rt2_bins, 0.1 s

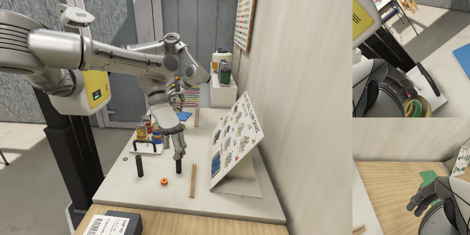R 563 -380 217, -1 1 -100, 55 -83 -1, 62, tips 12 12 133, 26 90 135, 6 89 135, -11 44 71. L 503 91 140, 2 2 -100, 100 -6 2, 44, tips 14 -20 134, 26 -80 135, 6 -80 135, -11 -47 60. Base. Camera 649 -870 583, -13 88 -46, 99 13 -2

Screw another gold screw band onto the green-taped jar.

0 128 127 128 128 129 130 103 128 128 128 128 128 128 128 128 128 128 128 128 113 117 129 128 128 158 184 128 128 128 128 128 128 128 128 128 128 128 128 128 128 128
